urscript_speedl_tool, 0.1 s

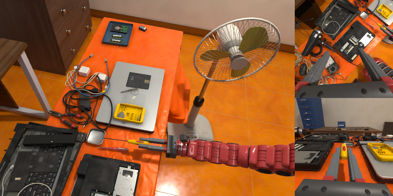R 38 841 406, -99 2 11, 11 10 99, 18. L -108 504 56, -26 90 35, 79 -1 61, 80. Camera 902, 6 80 60, 100 -7 0

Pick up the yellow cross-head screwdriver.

speedl(in_tool([0.084, -0.116, 0.112, -0.42, -0.19, 1.64]), a=5) # right
rq_move(251) # right
speedl(in_tool([0.000, 0.000, 0.000, 0.00, 0.00, 0.00]), a=5) # left
rq_move(0) # left
